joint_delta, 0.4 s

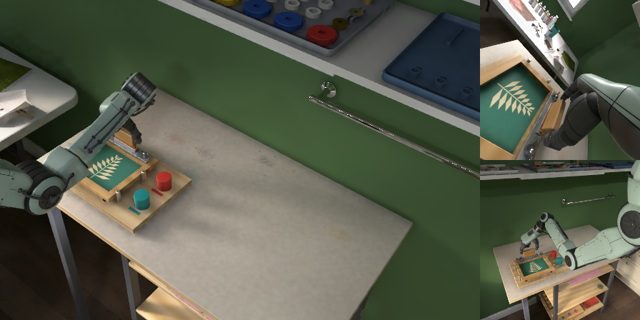R joints 3 36 74 37 -94 -87, 727 88 117, 25 -2 -97, 6 100 0, 59, tips 20 3 149, 20 110 150, 8 53 89, -13 49 80. Torso joints 780. Base. Camera -106 -799 1148, 62 37 -69, 55 -83 5

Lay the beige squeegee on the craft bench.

R500498494499508495490t500508500i500494500m500500500r500500500
